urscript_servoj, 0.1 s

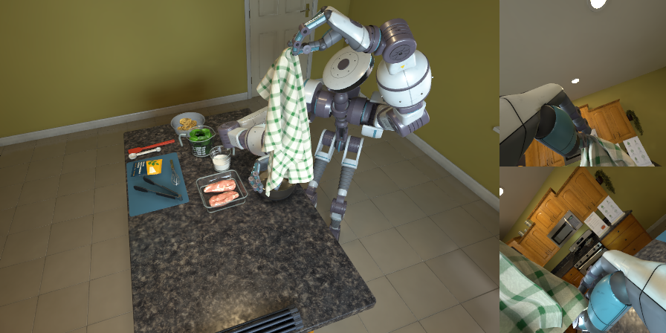R joints 113 34 -65 110 11 -91 152, 885 -75 361, 88 42 -20, 43 -90 -1, 34, tips 22 29 153, 29 82 155, 5 85 154. L joints 149 15 -46 41 106 -51 -12, 857 -10 859, 40 -78 -48, -38 33 -86, 0, tips 18 -48 153, 31 -64 155, 6 -58 152. Torso joints 382. Camera 1636 254 1156, -67 -36 -65, -45 89 -3
servoj([1.9744, 0.5982, -1.1399, 1.9282, 0.1880, -1.5823, 2.6495]) # right
rq_move(182) # right
set_thumb([0.022, 0.029, 0.153]) # right
set_index([0.029, 0.082, 0.155]) # right
set_middle([0.005, 0.085, 0.154]) # right
servoj([2.6086, 0.2552, -0.8077, 0.7213, 1.8566, -0.8918, -0.2122]) # left
rq_move(255) # left
set_thumb([0.018, -0.048, 0.153]) # left
set_index([0.031, -0.064, 0.155]) # left
set_middle([0.006, -0.058, 0.152]) # left
set_torso([0.382])

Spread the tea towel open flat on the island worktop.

rq_move(200) # right
set_thumb([0.022, 0.033, 0.153]) # right
set_index([0.029, 0.076, 0.155]) # right
set_middle([0.005, 0.080, 0.154]) # right
servoj([2.6086, 0.2556, -0.8077, 0.7220, 1.8564, -0.8913, -0.2114]) # left
set_thumb([0.026, -0.085, 0.136]) # left
set_index([0.028, -0.036, 0.142]) # left
set_middle([0.007, -0.052, 0.149]) # left
